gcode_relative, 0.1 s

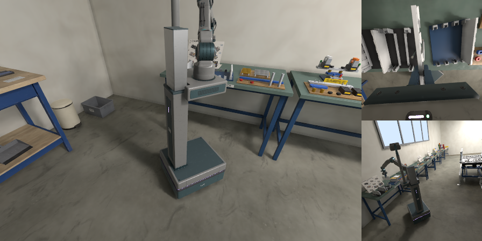R 407 464 247, 0 0 -100, 70 -71 0, 12. Base. Camera -560 -918 569, 36 74 -57, 90 -44 0

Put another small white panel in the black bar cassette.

G91 G1 X-20.2 Y19.0 Z0.3 A-0.1 B0.0 C-0.7 S0.0
